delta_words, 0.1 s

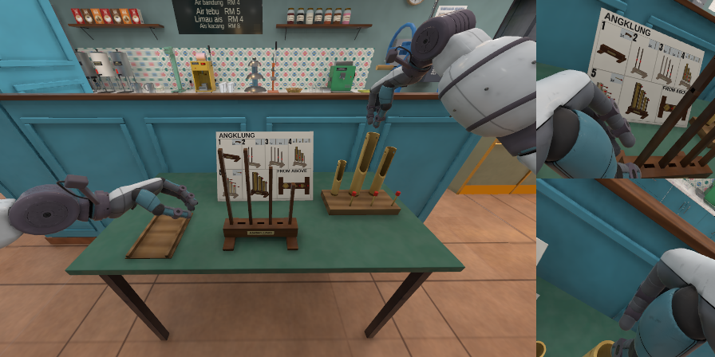R 371 172 635, 0 100 0, 0 0 100, 4, tips 21 40 153, 24 75 154, 9 54 93. L -225 341 373, 83 56 1, 1 0 -100, 20, tips 21 -38 153, 30 -78 154, 5 -78 155. Base. Head 0 33. Camera 517, 0 55 84, 100 0 0

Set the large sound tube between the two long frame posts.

R down 3 away 1 open 1t500500500i500500500m500500500 L right 0 open 1t500500500i500500500
